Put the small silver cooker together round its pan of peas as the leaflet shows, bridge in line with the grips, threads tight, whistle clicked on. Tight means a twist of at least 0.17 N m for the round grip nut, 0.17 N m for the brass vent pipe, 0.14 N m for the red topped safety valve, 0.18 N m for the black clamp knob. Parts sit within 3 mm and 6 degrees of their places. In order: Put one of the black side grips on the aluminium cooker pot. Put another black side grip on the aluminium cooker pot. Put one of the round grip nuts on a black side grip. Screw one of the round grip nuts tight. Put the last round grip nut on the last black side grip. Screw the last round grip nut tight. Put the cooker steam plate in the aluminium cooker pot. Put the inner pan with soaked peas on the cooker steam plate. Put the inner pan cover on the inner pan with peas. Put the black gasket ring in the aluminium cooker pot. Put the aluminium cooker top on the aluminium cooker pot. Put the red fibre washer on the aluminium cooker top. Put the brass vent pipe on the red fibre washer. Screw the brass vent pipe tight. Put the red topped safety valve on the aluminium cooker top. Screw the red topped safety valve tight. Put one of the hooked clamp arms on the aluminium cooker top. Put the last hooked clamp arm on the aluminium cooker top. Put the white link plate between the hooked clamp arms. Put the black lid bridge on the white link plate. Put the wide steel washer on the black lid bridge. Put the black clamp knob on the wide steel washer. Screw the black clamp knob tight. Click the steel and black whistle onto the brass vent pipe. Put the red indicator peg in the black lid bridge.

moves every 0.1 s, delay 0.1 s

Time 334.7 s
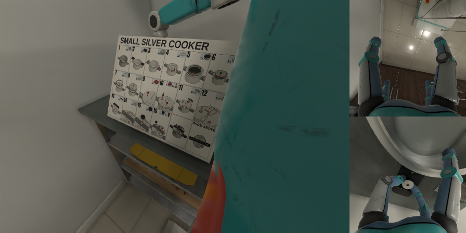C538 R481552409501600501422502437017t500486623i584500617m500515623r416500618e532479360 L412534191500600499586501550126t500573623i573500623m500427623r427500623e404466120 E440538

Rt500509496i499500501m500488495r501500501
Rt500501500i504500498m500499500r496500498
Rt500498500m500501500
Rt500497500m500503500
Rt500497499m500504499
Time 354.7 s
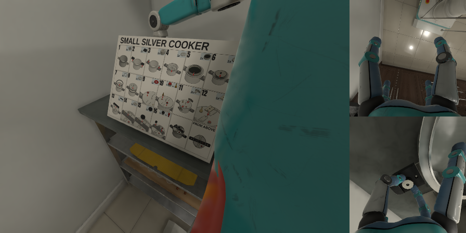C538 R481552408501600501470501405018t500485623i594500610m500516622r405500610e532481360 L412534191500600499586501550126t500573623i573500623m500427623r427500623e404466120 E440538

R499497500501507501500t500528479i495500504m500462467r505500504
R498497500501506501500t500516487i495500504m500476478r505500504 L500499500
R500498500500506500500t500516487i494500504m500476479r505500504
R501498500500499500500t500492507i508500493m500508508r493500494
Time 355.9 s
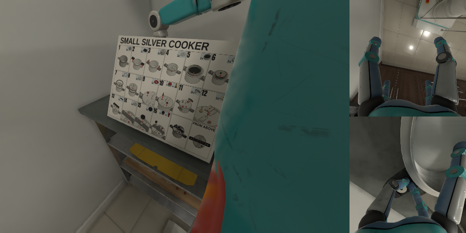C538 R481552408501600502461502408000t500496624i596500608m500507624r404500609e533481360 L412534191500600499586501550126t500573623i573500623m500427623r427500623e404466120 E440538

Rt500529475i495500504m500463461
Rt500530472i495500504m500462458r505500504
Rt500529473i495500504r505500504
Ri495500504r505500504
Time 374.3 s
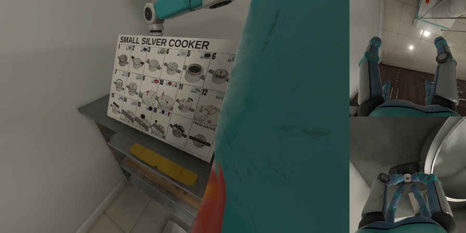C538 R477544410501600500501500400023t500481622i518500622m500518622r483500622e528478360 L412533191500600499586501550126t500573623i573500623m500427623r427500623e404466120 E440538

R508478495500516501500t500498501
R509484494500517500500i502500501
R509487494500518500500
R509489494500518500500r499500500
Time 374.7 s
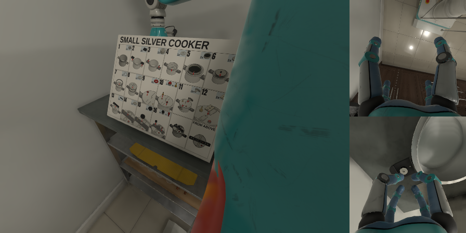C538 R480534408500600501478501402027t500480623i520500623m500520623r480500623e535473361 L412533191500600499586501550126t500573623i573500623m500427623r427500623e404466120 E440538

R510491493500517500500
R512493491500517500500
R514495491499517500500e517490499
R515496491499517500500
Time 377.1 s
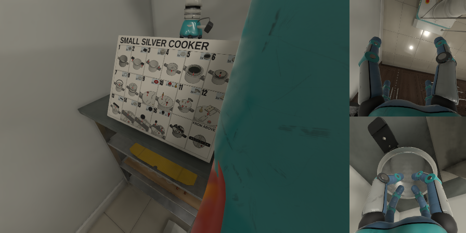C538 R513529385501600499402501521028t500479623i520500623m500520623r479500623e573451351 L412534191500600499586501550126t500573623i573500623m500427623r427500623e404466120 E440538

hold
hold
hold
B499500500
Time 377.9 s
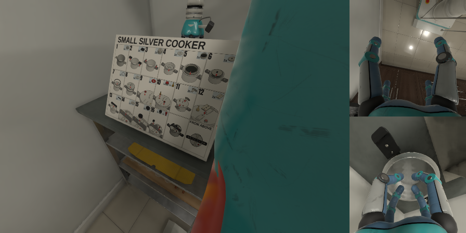C538 R515529384501600499403501525028t500479623i520500623m500520623r479500623e574451350 L413533190500600499586501550126t500573623i573500623m500427623r427500623e405466120 E440538

R501498499 B473499506
B468499507
B463499508
B457499508
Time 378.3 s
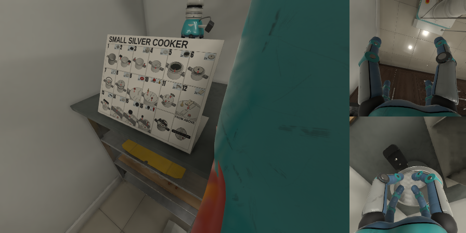C538 R517527386501600499403501525028t500479623i520500623m500520623r479500623e575448353 L415531192500600499586501550126t500573623i573500623m500427623r427500623e406464122 E440538

B452498509
B449498509
B445498507
B441498507
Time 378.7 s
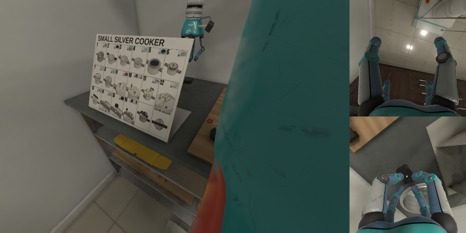C538 R521528381501600499403501525028t500479623i520500623m500520623r479500623e581450346 L418532187500600499587501550126t500573623i573500623m500427623r427500623e411465116 E440538

B437498506
B434499505
B432499504
B431499505
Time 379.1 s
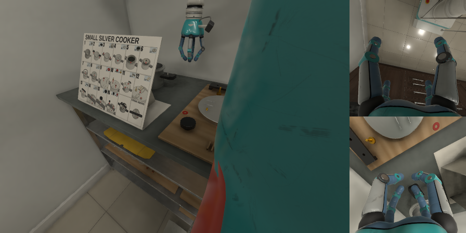C538 R520528385500600499403501525028t500479623i520500623m500520623r479500623e577449352 L418532191499600499586501550126t500573623i573500623m500427623r427500623e407465122 E440538

B428499505
B427499504
B426499504
B426499504
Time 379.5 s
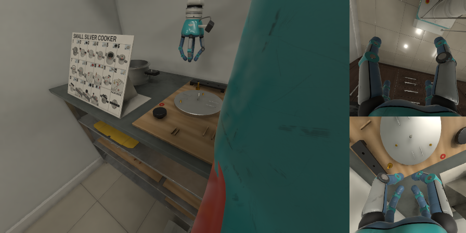C539 R521527386500600499403501526028t500479623i520500623m500520623r479500623e577449353 L417532193499600499587501550126t500573623i573500623m500427623r427500623e405464124 E440538

B426499504
B427500503
B427500503
B428500504
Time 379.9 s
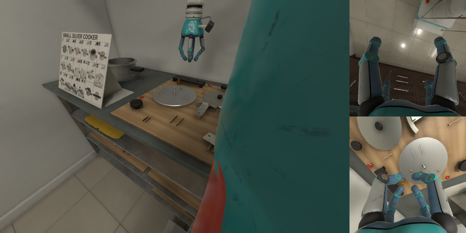C538 R524526385501600499404501526028t500479623i520500623m500520623r479500623e579448352 L419531192499600499587501549126t500573623i573500623m500427623r427500623e407463123 E440538

B431500504
B433500504
B436500504
B439500505
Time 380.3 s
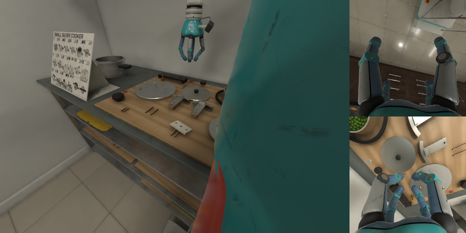C538 R521526383500600499403501524028t500479623i520500623m500520623r479500623e581448349 L421530188500600499586501551126t500573623i573500623m500427623r427500623e414463117 E440538

B442500505
L500499500 B446500505
B450500505
B454500505
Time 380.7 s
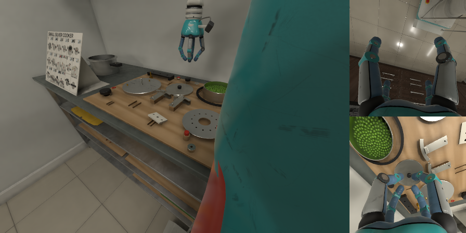C538 R520528384500600499403501525028t500479623i520500623m500520623r479500623e577450351 L417533190499600499587501550126t500573623i573500623m500427623r427500623e407465121 E440538

B459500504
B464500504
B469500504
B475500505
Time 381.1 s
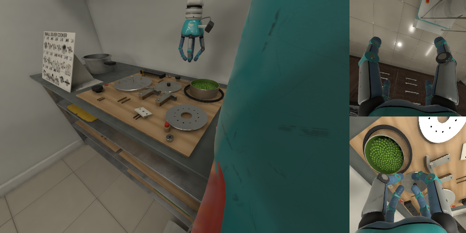C538 R514530386500600499403501524028t500479623i520500623m500520623r479500623e572451354 L414534191499600499586501551126t500573623i573500623m500427623r427500623e405467122 E440538

B480500504
B485500503
B491500503
hold
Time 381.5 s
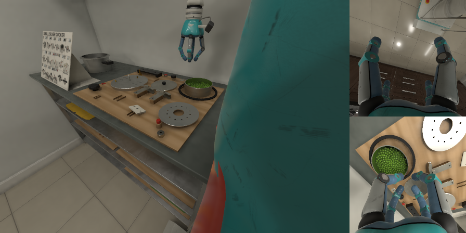C539 R516528385500600500403500524028t500479623i520500623m500520623r479500623e576450351 L416532190499600499586501551126t500573623i573500623m500427623r427500623e409465119 E440538

hold
hold
hold
hold
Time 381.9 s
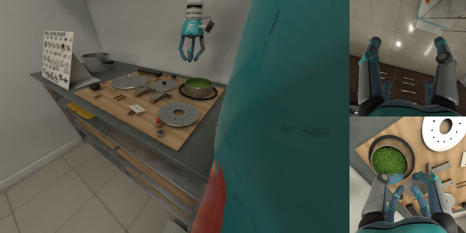C539 R516528385501600499403501524028t500479623i520500623m500520623r479500623e576449351 L416532190500600499586501551126t500573623i573500623m500427623r427500623e409465119 E440538

hold
R500499499t500499500i501500500m500501500r499500500 L500499500
R499500491500501500500t500494500i507500500m500506500r494500500
R498500481500502500500
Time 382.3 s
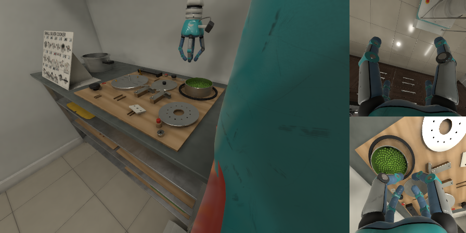C539 R516528385500600499403501524029t500479623i521500623m500521623r479500623e576449351 L416532190500600499586501551126t500573623i573500623m500427623r427500623e409465119 E440538

R494501469500504500500i505500500m500505500
R491502461500505500500
R490502459500505500500
R491501460500505500500
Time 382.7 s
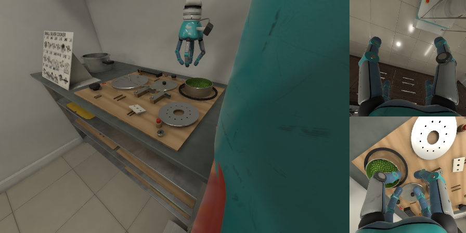C539 R513530371501600500405501530039t500474623i526500623m500526623r474500623e577448350 L416533190500600499586501551126t500573623i573500623m500427623r427500623e408465119 E440538

R492502461499505500500
R491504461499505500500
R490507460500504500500
R488509460500504500500
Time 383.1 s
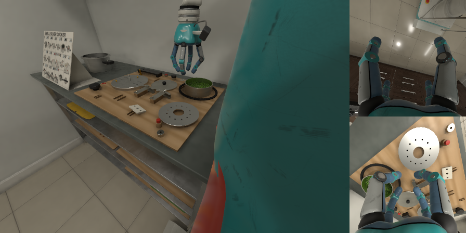C539 R509532353501600499407501537040t500474623i526500623m500526623r473500623e576449351 L416533190500600499586501551126t500573623i573500623m500427623r427500623e408465120 E440538

R487513461499504500500
R487517464499504500500
R487519466500503500500
R485520468500503501500
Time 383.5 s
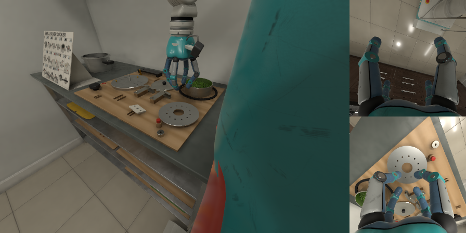C539 R503539337501600499409501542040t500474623i526500623m500526623r473500623e569457356 L416532190500600499586501551126t500573623i573500623m500427623r427500623e408465119 E440538

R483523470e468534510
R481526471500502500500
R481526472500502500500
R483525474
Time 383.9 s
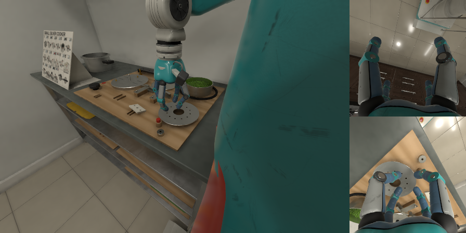C539 R494551322500600499411501546040t500474623i526500623m500526623r473500623e552476361 L416532190500600499586501551126t500573623i573500623m500427623r427500623e408465119 E440538

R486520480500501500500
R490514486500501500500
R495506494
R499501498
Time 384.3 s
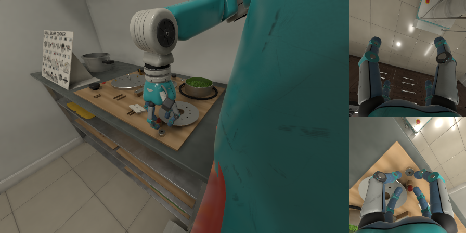C539 R490558316501600499412501547040t500474623i526500623m500526623r473500623e545485361 L416532190500600499586501551126t500573623i573500623m500427623r427500623e409465119 E440538

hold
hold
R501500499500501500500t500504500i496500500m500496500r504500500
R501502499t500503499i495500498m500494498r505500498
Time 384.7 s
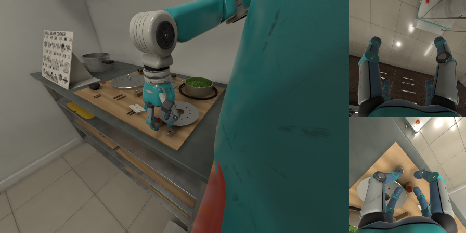C539 R490558316501600499412501547040t500474623i526500623m500526623r474500623e544486360 L416532190500600499586501551126t500573623i573500623m500427623r427500623e408465119 E440538

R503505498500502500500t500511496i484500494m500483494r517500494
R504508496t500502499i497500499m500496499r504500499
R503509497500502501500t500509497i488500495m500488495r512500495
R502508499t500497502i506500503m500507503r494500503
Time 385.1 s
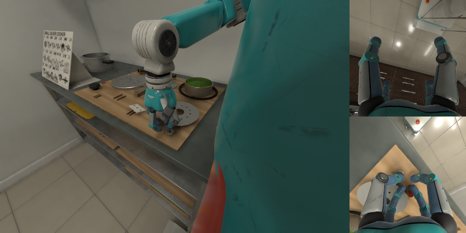C539 R491561315501600499413501549022t500481621i517500620m500516620r484500620e544488360 L416532190500600499586501551126t500573623i573500623m500427623r427500623e408465119 E440538

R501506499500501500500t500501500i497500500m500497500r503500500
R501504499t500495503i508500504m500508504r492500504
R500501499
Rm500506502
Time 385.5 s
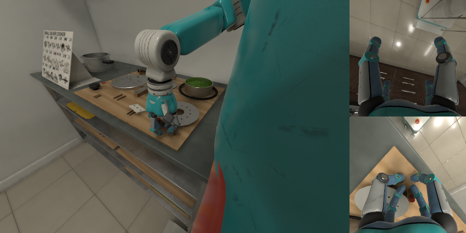C539 R491564315500600499414501550025t500480622i518500622m500518622r482500622e545490359 L416532190500600499586501551126t500573623i573500623m500427623r427500623e408465119 E440538

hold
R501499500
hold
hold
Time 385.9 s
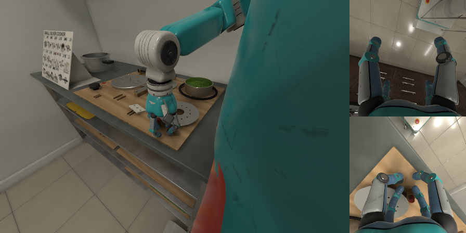C539 R491564315500600499413501550031t500478623i522500623m500522623r478500623e544490359 L416532190500600499586501551126t500573623i573500623m500427623r427500623e408465119 E440538

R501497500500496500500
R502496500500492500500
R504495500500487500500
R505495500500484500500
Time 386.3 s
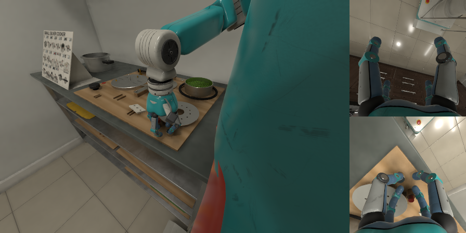C539 R492564315500600499410501543031t500478623i522500623m500522623r478500623e545490360 L416532190500600499586501551126t500573623i573500623m500427623r427500623e408465119 E440538

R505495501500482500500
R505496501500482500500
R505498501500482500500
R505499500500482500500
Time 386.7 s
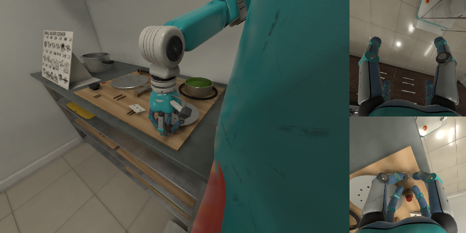C539 R494563315501600499401501514031t500478623i522500623m500522623r478500623e546486360 L416532190500600499586501551126t500573623i573500623m500427623r427500623e408465119 E440538

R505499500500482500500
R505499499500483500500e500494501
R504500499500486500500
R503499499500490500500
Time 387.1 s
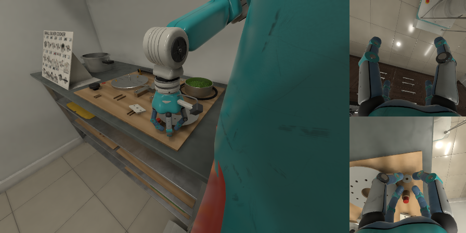C539 R495563315501600499400501491031t500478623i522500623m500522623r478500623e546485360 L416532190499600499586501551126t500573623i573500623m500427623r427500623e408465119 E440538

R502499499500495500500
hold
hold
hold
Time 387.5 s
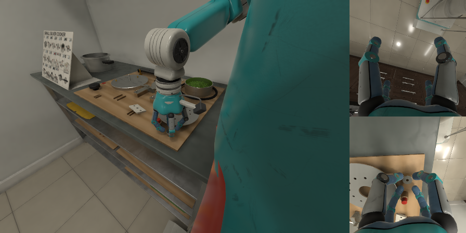C539 R496564315501600499401501484031t500478623i522500623m500522623r478500623e546485361 L416532190500600499586501551126t500573623i573500623m500427623r427500623e408465119 E440538

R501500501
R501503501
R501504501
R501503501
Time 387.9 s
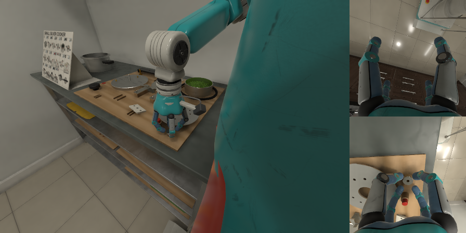C539 R496565315501600499401501485031t500478623i522500623m500522623r478500623e547485361 L416532190500600499586501551126t500573623i573500623m500427623r427500623e408465119 E440538

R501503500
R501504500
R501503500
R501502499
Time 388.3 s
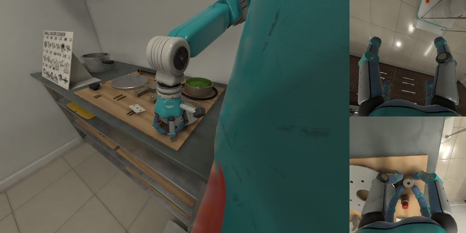C539 R496567315501600499401501485031t500478623i522500623m500522623r478500623e547486360 L416532190500600499586501551126t500573623i573500623m500427623r427500623e408465119 E440538

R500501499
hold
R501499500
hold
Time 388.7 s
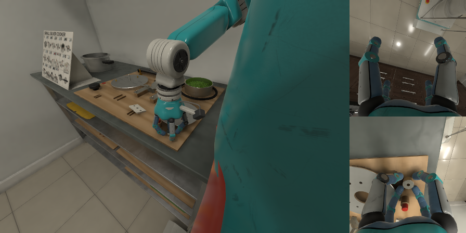C539 R496568315501600499401501485031t500478623i522500623m500522623r478500623e547487360 L416532190500600499586501551126t500573623i573500623m500427623r427500623e408465119 E440538

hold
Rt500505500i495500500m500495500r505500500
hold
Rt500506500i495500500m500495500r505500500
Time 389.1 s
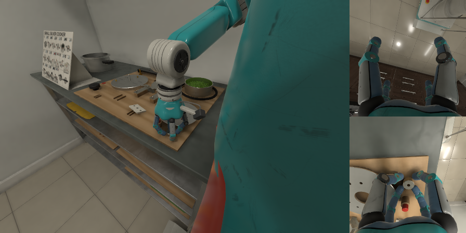C539 R496568315501600499401501485027t500480623i520500623m500521623r480500623e547487360 L416532190500600499586501551126t500573623i573500623m500427623r427500623e408465119 E440538

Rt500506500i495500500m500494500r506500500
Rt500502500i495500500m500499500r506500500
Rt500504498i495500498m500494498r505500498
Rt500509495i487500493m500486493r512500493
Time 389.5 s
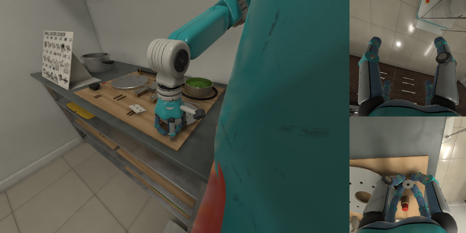C539 R496568315501600499401501485021t500484624i517500624m500518624r483500624e547487360 L416532190500600499586501551126t500573623i573500623m500427623r427500623e408465119 E440538

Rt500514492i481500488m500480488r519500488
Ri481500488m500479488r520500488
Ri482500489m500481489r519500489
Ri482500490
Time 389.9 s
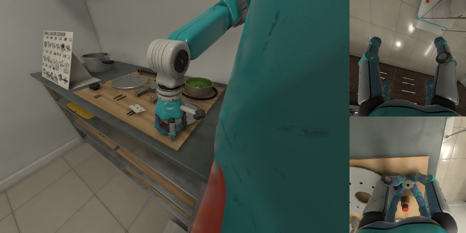C539 R496568315501600499401501485018t500485623i515500622m500516623r485500623e547487360 L416532190500600499586501551126t500573623i573500623m500427623r427500623e408465119 E440538

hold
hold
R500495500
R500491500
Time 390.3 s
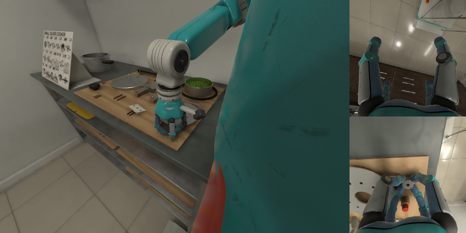C539 R496568315501600499401501485018t500485623i515500622m500516623r485500623e547487360 L416532190500600499586501551126t500573623i573500623m500427623r427500623e408465119 E440538

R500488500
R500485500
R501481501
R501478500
